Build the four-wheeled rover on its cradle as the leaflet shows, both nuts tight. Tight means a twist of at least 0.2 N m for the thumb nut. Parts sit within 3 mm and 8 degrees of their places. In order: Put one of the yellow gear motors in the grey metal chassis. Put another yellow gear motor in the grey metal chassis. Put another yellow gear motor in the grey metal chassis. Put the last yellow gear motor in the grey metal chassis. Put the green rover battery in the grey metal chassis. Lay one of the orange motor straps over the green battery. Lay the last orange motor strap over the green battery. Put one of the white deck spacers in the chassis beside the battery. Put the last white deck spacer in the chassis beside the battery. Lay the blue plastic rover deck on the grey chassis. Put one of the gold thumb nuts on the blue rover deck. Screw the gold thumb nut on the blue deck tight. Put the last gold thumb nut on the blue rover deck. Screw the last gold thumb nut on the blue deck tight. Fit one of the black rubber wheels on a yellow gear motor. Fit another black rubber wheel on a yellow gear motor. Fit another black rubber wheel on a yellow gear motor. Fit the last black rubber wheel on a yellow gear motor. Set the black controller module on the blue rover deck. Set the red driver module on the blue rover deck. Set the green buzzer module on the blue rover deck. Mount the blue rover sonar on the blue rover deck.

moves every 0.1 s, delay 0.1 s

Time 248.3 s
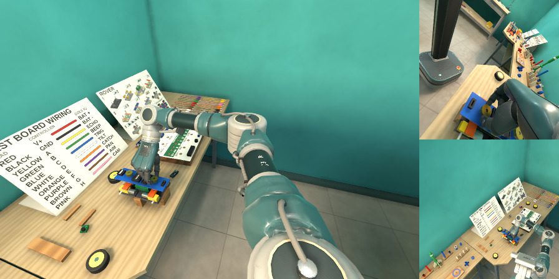C537 R446628360500600501470502405011t515528624i515562625m507545563r490543556l478541551e520571345 E447537

hold
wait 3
R501500498500520500500
R501500499499541501500
R501500499499550501500
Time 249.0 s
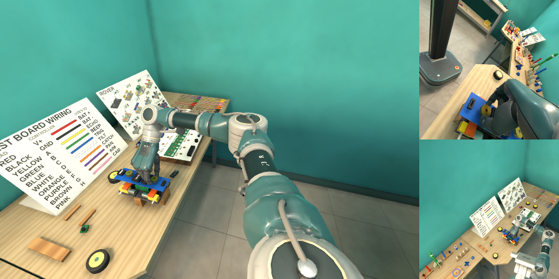C537 R446628359501600501460502408011t515528624i515562625m507545563r490543556l478541551e524571345 E447537

R501500499500551500500e544493493
R500500498500549500500
R500500498501546501500
R500500497500531501500t505518495
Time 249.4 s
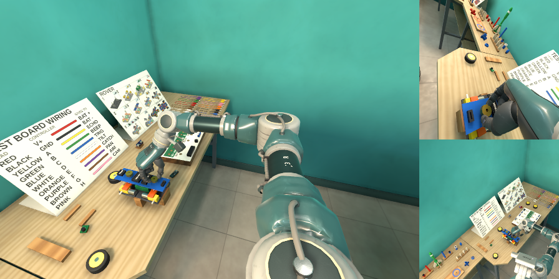C537 R446628360501600500410501457011t513528624i515563625m507545563r490543556l478541551e541569343 E447537

R500499497500513501500
hold
R500500497
R500500497500501500500
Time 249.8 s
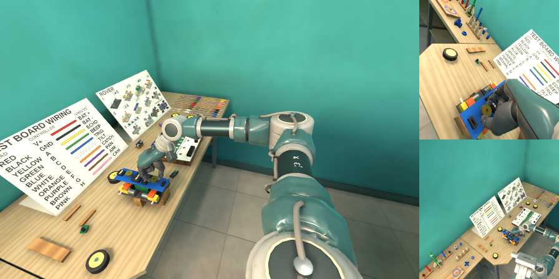C537 R446628360500600500401500484011t514528624i515563625m507545563r490543556l478541551e546568341 E447537

R501500498500512500500
R502500498500527500500
R502500498500535500500
R502500498500537500500
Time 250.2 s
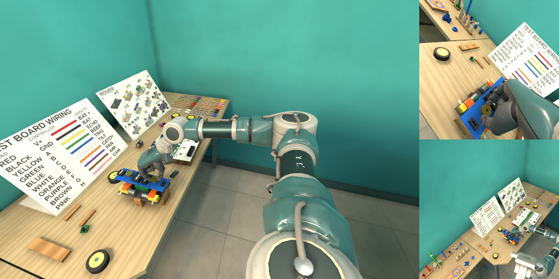C537 R446628360500600500400500502010t514529624i515564625m507545563r490543556l478541551e549567341 E447537

R501500498500538500500
R501500498501540499500
R500500498501544499500
R500500498501540500500
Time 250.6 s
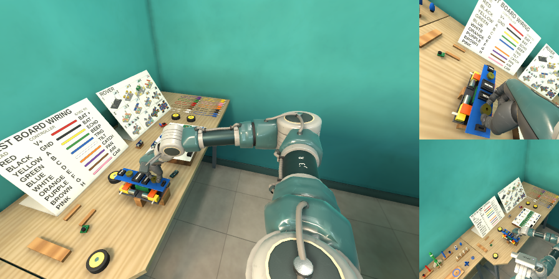C537 R447628360500600500416500555010t515530624i515565625m507545563r490543556l478541551e549567340 E447537

R500499499501523501500
hold
hold
R500501498500521499500
